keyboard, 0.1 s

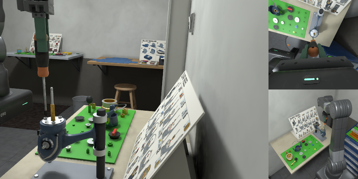R -210 42 534, 3 100 1, 23 0 -97, 31. Base. Camera 373, 1 25 97, 100 -5 0

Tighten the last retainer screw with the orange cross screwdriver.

> a1 w1 q13 x30
